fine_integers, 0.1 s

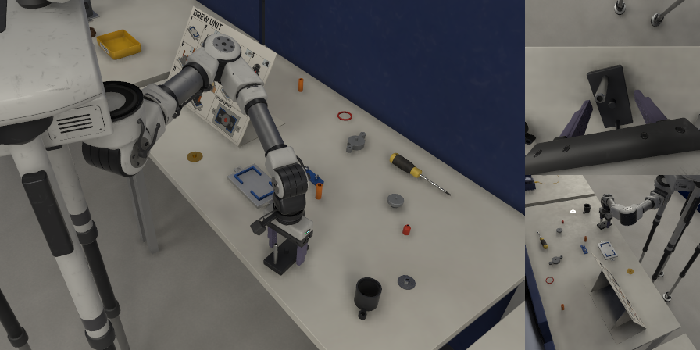R 568 -100 23, 0 0 -100, -50 87 0, 74. Base. Camera 244 -856 988, 25 71 -66, 94 -33 0
56802,-9996,2281,8056,-30325,28,7400,0,0,0

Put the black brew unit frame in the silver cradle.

56734,-10023,1615,8056,-30337,38,7400,6,2,0
